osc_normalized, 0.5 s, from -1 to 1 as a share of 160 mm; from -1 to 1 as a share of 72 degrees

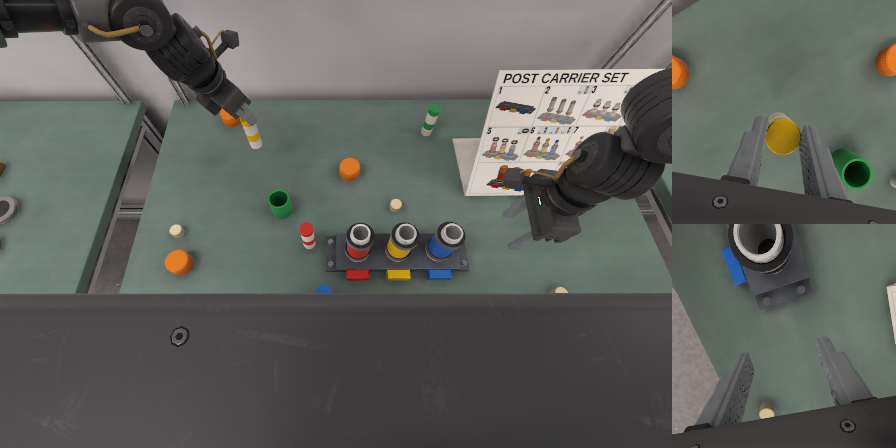R 347 -342 172, 1 9 -100, 100 -8 0, 56. L 616 201 191, 25 -24 -94, -70 -71 0, 29. Base. Camera 110 0 713, 41 0 -91, 0 -100 0

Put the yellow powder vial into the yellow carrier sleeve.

[-0.003, -0.004, -0.002, -0.003, 0.000, -0.001, -0.02, -0.212, -0.461, 0.111, 0.000, 0.000, 0.000, 0.98, 0.000, 0.000, 0.000]
